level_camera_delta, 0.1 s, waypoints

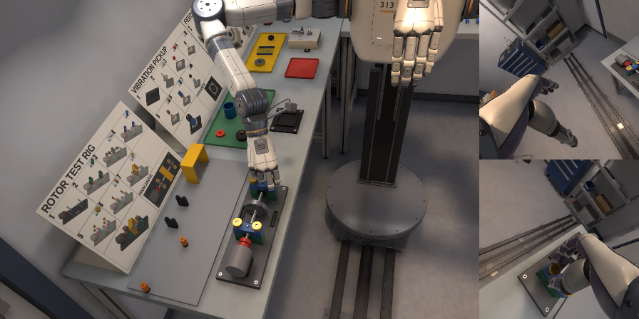R -45 842 702, 0 100 1, 13 1 -99, 32, tips 15 23 124, 24 70 125, 6 70 125, -10 40 66, -21 39 59. L 236 462 640, 0 100 0, 31 0 95, 96, tips 15 12 123, 21 -106 124, 4 -106 125, -13 -107 122, -28 -104 102. Base. Camera 948, -12 73 68, 99 16 0

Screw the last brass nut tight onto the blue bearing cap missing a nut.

R500499500499469500501t500500500i500500500m500500500r500500499l500499500 L500501500 B500500500
